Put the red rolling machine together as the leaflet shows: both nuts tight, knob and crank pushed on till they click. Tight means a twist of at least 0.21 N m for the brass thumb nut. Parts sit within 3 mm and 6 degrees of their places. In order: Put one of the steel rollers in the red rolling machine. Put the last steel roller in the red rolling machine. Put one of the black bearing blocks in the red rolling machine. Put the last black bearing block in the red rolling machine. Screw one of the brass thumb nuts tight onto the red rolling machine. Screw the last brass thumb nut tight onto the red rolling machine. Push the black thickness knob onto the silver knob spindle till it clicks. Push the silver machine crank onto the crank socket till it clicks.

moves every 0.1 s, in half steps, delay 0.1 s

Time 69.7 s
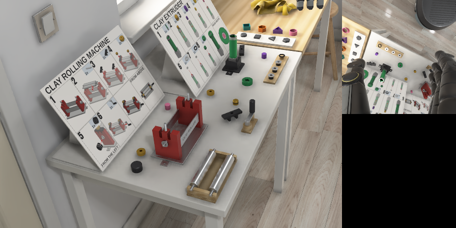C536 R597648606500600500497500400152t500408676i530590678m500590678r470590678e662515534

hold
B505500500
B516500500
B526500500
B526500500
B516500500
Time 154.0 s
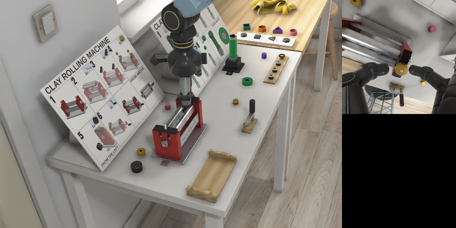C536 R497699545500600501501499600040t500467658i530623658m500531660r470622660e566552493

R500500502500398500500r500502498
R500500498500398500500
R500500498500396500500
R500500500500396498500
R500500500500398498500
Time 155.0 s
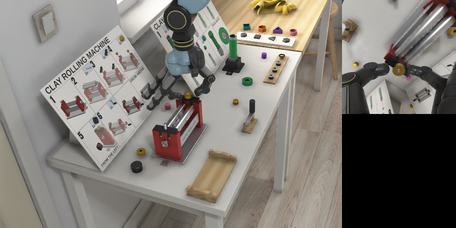C536 R497699545500600500405500469038t500468658i530625657m500529660r470625657e576549518

R500500500500398500500
R500502500500398498500
R502500498500398498500
R500500500500398500500
R500500500498398500500
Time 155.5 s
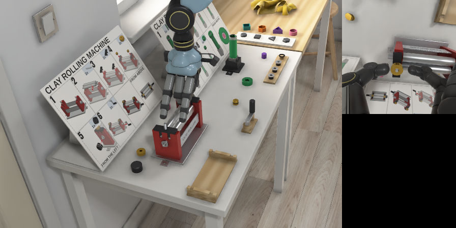C536 R497699545500600501470501405038t500468658i530625657m500529660r470625657e581551530

R500500500498400500500
R500502500500402500500
R500504500500402500500
R500504500500402500500t500503500m500498500
R500504500500402500500t500506500m500494500
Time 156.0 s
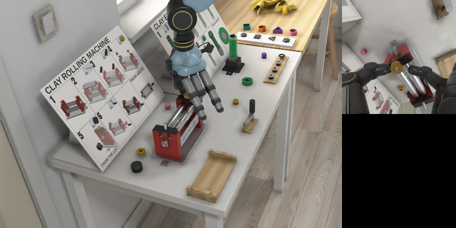C536 R497699544500600500559500419038t500468658i530625657m500529660r470625657e586555542

R502504500500406500500t500509500m500491500
R500502500500438500500m500494500
Rt500501499i500499501m500497498r500498502
Rt500503497i500496504m500493495r500494505
Rt500508494i500492507m500486491r500493506
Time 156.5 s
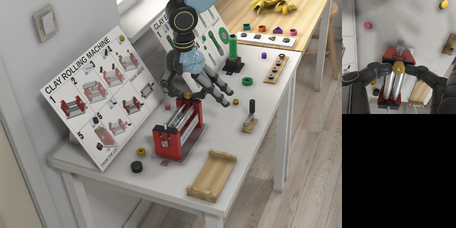C536 R497700545499600500596500471025t500474658i530625657m500522660r470625657e588560550

R502500500500506500500t500509494i500491507m500485492r500492506
R502498500500536500500t500513495i500492507m500483493r500492506
R502498500500574500500i500492506r500492506
R504498501500596500500i500492505r500492505
R504498501500602500500i500492505r500492505
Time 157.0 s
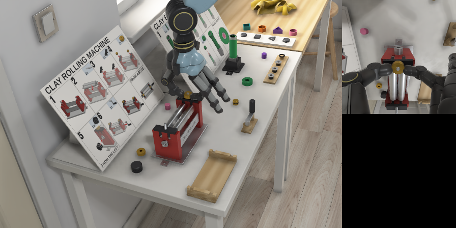C536 R497700544500600500585500447020t500475657i530613666m500518658r470613666e587558547

R506498501500602500500t500513494i500494504r500492505
R506500501500602500500i500493504r500492505
R508500500500602500500i500495503r500492504
R508500500500602500500
R509500498500604500500i500498501
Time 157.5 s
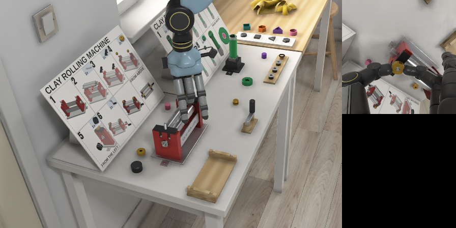C536 R496700545500600500509500400020t500474658i530602673m500518658r470600674e582553535

R511500498500606500500r500496501
R511500496502606500500m500483491
R511498494502604500500
R509498494500604500500i500498500
R510500492500606500500
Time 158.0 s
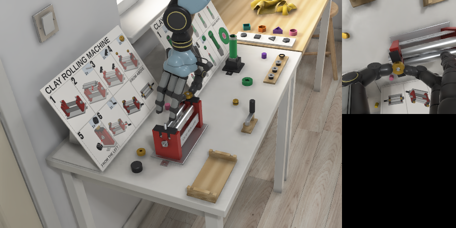C536 R496700546500600500425500434021t500475657i530600674m500519659r470594676e577551524

R508500491502606500500i500498501
R506498489502604500500i500496502
R506498489500604500500
R504498489500606500500
R502498488502606500500
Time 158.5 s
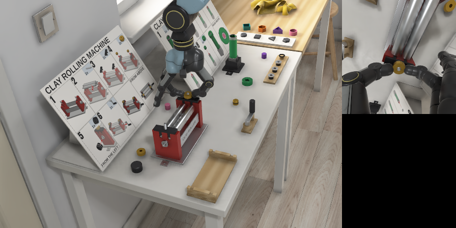C536 R497700547500600499403500523020t500477657i530595676m500520659r470594676e573550512

R502498490502604500500
R500498490500604500500
R498498489500604500500t500510495m500482491
R498498491502604500500t500505498m500491496
R498498491502604500500t500499500m500499500
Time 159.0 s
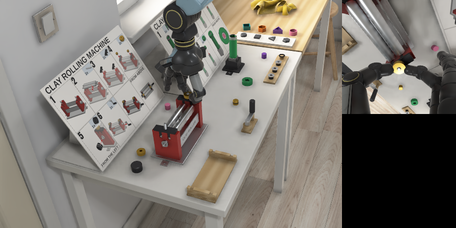C536 R498700547500600500472500596020t500477657i530594677m500520659r470594676e567552497

R497496493500586500500m500499500
R497496495500548500500t500499500m500499500
R498494498500496500500t500499500m500499499
R498496498500444500500t500498500i500502499m500500499r500502499
R498496500502410500500t500494500i500506497m500503499r500506498
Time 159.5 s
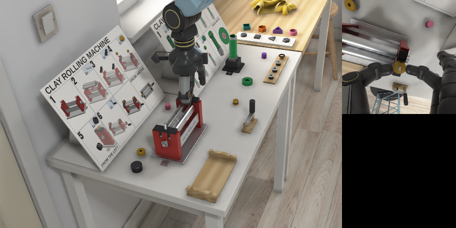C536 R498699546500600500516500599025t500476658i530594677m500524661r470594676e566553492

R498498500502396500500t500493500i500517491m500505498r500517491
R498498498500396500500i500519489m500506499r500520489
R500498500500396500500i500517489r500519488
R500500502500396500500i500513490m500501501r500513490
R500500500500398498500i500510492r500508493
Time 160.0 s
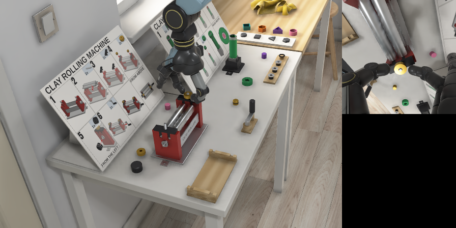C536 R497699545499600500426499567039t500469657i530616664m500531659r470618663e571549506

R500500500500398498500i500507494r500505496
R500500500500398500500m500499500r500505496
R500500500498398500500r500505496
R500500500500398500500
R500500498500398500500
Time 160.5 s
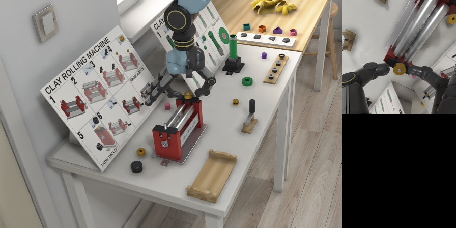C536 R497699545500600500402500478039t500468657i530624657m500530660r470624658e576549518

R500500498500398498500
R500500500500396498500
R500502500500396500500
R502500500498398500500
R502500500500398500500
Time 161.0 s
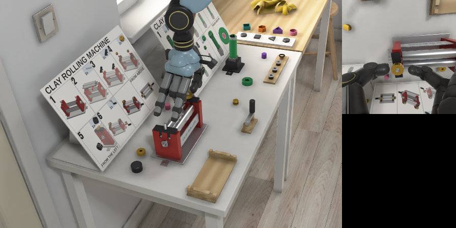C536 R497699545500600501453500412039t500468657i530624657m500530660r470625657e580550528

R500500500500400500500
R500500498500402500500
R500500500500402500500
R500504500500402498500
R500504500500402498500t500503500m500498500
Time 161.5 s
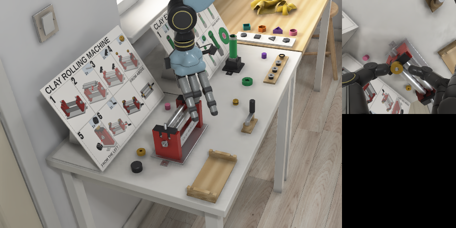C536 R497699545500600500551501414039t500468657i530624657m500530660r470625657e585555542

R500504500500402500500t500506500m500494500
R502506500498406500500t500509500m500491500
R502504500498438500500m500493500
R500502500500476500500t500500499i500498501m500498498r500498502
R503500496t500503497i500493506m500494495r500494505
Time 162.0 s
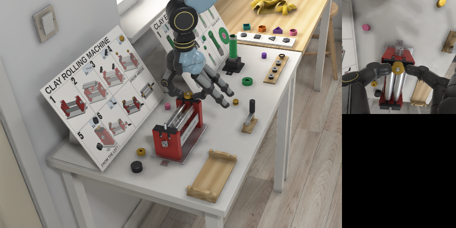C536 R497700545500600500595500469025t500474658i530624657m500522660r470625657e588560550

Rt500507495i500492506m500486491r500493506
R502500498500506500500t500509495i500492506m500486492r500492506
R500500498500538500500t500513495i500492506m500484494r500492506
R500498498500574500500i500492505r500492506
R501498496500596500500t500513495i500492505r500492505
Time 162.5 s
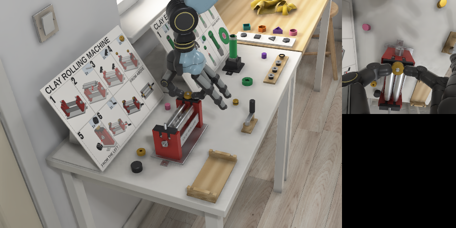C536 R497700545500600500589500455021t500474657i530613666m500519657r470614666e587558547

R501500496500600500500i500492505m500484493r500492505
R502500498500600500500i500492505r500492505
R502500498500602502500i500492504r500492505
R504500499500604502500i500492504r500493504
R505500497500604500500i500493504
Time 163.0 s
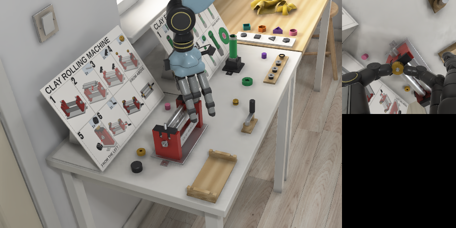C536 R497700545500600500529500404021t500474657i530602673m500518658r470603673e583554538

R505500497500604500500
R503500496502606500500m500484492r500498501
R500500498502608500500
R498498500500608500500
R495498503500608500500
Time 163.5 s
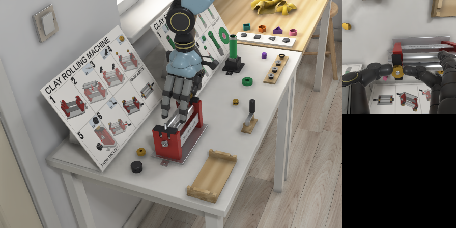C536 R498700544500600500433500426019t500476657i530595676m500518658r470598675e578550523

R494498509502610500500
R494496511502610500500
R495496515500610500500t500507497r500499500
R498496518500610502500t500505498m500489495
R503496523500610502500t500503499m500492496r500498500
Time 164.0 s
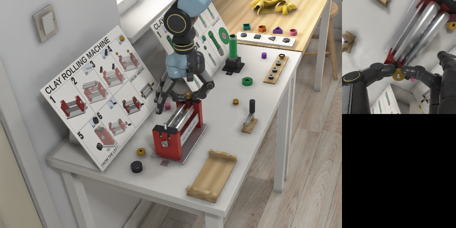C536 R497700542500600500400500504010t500481655i530595676m500515657r470597676e573549512

R509496526500610500500t500499500i500499500m500496498r500497501
R512498529500612500500t500503501m500494499
R518500524498612502500t500497504i500530481m500503503r500529481
R521500519498610502500t500498504
R518502512500608502500r500521486
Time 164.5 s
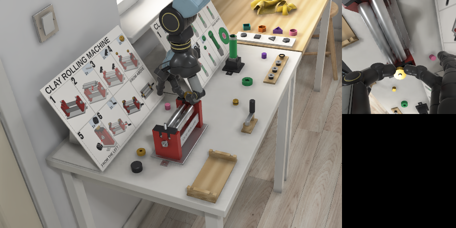C536 R496699544500600500447500585018t500481656i530601673m500522661r470601673e568551500

R506502501500600502500i500508493m500493498r500508494
R500504498500580500500m500492498r500503497
R498504498500562500500t500504499m500491497
R498504498500554500500m500491497r500501499
R498502498500554500500t500505498m500490496
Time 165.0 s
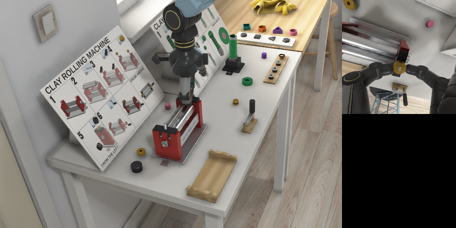C536 R498700546500600500523500597022t500477660i530625657m500523662r470623657e565554491

R498502498500552500500t500505498m500489496
R496502499500550500500t500506498m500489496
R498500500500550500500m500488495
R497500504502544502500t500501498m500492495
R495500503502526502500t500496498m500496495
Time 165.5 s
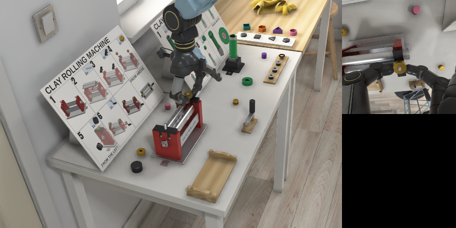C536 R498700545500600499564500577021t500478659i530625657m500522662r470625657e563556485

R495500503500512500500t500492498m500500495
Rt500491499m500502495
R498496500t500492499m500503497
Rt500496500m500503499
Rt500499500m500504501
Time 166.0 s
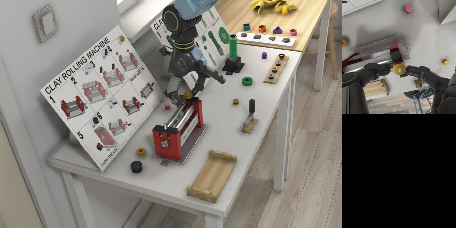C536 R498700546500600500572500569032t500469657i530625657m500524657r470625657e562557484

Rm500504503
hold
R500492500t500500501m500503502
R500470500
R496450497500492500500
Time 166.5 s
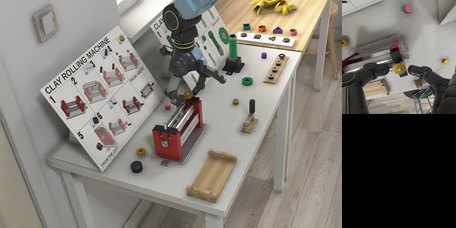C536 R498699546500600500572500569039t500468658i530625657m500530660r470625657e563555483

R486444489502466500500
R475456481502440500500
R470474476502420500500
R468488475502410502500
R466496475501408504500
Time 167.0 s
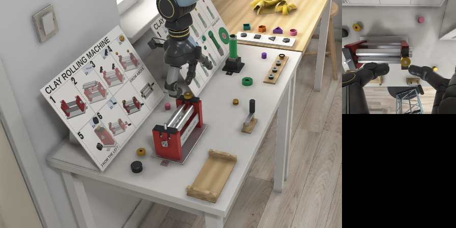C536 R493689541499600501533499594040t500467658i530625657m500530660r470625657e568549485

R466502475501408504500
R468504475501408504500
R468504475499408504500
R468506475500408502500
R468510475498408502500
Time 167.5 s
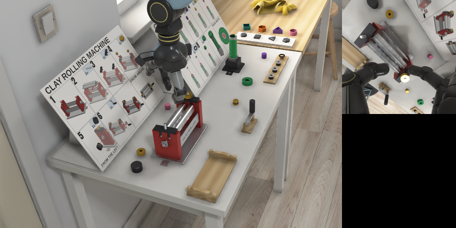C536 R485689535495600500458498591040t500467658i530625657m500530660r470625657e569549493

R468510475497408504500
R468510477497408504500
R468510477495408503500
R466514477496408501500
R468516479496408501500
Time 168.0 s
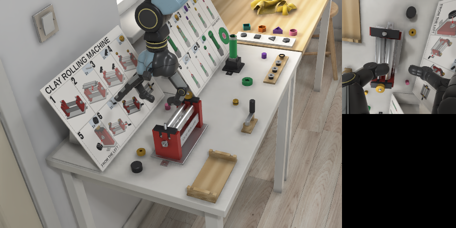C536 R476691528496600494404498527040t500467658i530625657m500530660r470625657e567554504

R468516477496408501500
R470518476496408499500
R470520477496408499500
R472524478496408499500
R471526480496408499500
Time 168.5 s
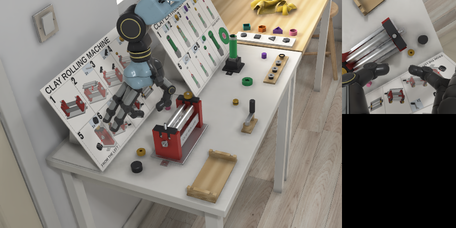C536 R468696522504599490417497445040t500467658i530625657m500530660r470625657e562566513

R473528480498408498500
R475530481498408498500
R479534481498408498500
R480538486499408496500
R484544487501410496500
